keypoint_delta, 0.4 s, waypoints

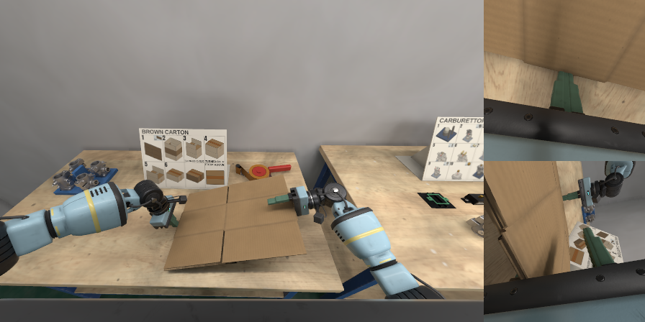R 112 513 330, -95 30 -2, -30 -95 2, 54. L -275 632 326, 14 99 1, 1 1 -100, 0. Base. Head 0 41. Camera 1436, 0 66 75, 100 0 0

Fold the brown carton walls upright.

R503518499482443499515546500 L459460499561482498561482507 B499500500 E503500
